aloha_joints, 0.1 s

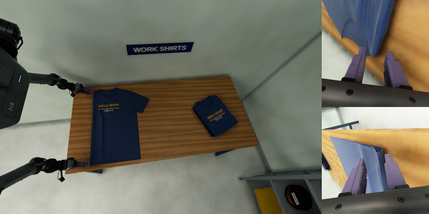R joints -31 24 -50 70 45 3 -52, 145 -234 52, 74 0 -67, -67 0 -74, 34. L joints -35 -2 37 66 -37 12 74, 144 392 52, 74 0 -67, -67 0 -74, 34. Torso joints 741. Base. Camera 586 -414 1271, 14 43 -89, 99 -15 8
[-0.607, -0.030, 0.638, 1.149, -0.642, 0.208, 1.290, 0.37, -0.532, 0.415, -0.880, 1.227, 0.779, 0.054, -0.904, 0.36, 0.741, 0.000, 0.000, 0.000]

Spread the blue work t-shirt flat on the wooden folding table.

[-0.664, -0.076, 0.653, 1.316, -0.632, 0.047, 1.344, 0.44, -0.574, 0.492, -0.881, 1.396, 0.744, -0.091, -0.946, 0.44, 0.741, 0.000, 0.000, 0.000]
